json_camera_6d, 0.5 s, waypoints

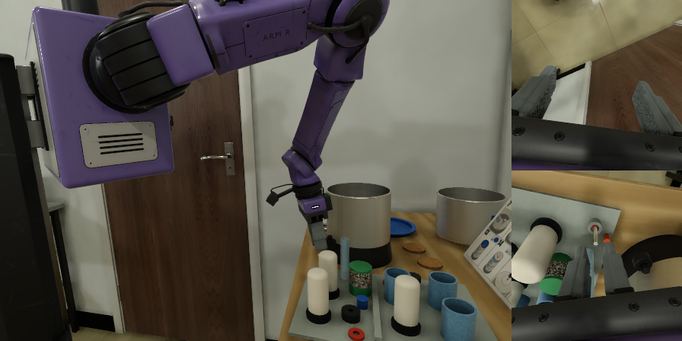R 155 176 714, 23 96 18, -6 -17 98, 20. L -339 -80 1057, 5 98 17, -63 -10 77, 94. Base. Camera 398, -6 -98 -17
{"right": {"position": [0.155, 0.176, 0.714], "rotation": [-0.971, 0.237, -0.017, -0.058, -0.167, 0.984], "gripper": 0.020}, "left": {"position": [-0.339, -0.080, 1.057], "rotation": [-0.772, 0.150, -0.618, -0.634, -0.099, 0.767], "gripper": 0.094}, "base": [0.000, 0.000, 0.000]}

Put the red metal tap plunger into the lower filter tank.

{"right": {"position": [0.155, 0.208, 0.719], "rotation": [-0.971, 0.237, -0.016, -0.057, -0.168, 0.984], "gripper": 0.020}, "left": {"position": [-0.339, -0.080, 1.057], "rotation": [-0.772, 0.150, -0.618, -0.634, -0.098, 0.767], "gripper": 0.094}, "base": [0.000, 0.000, 0.000]}
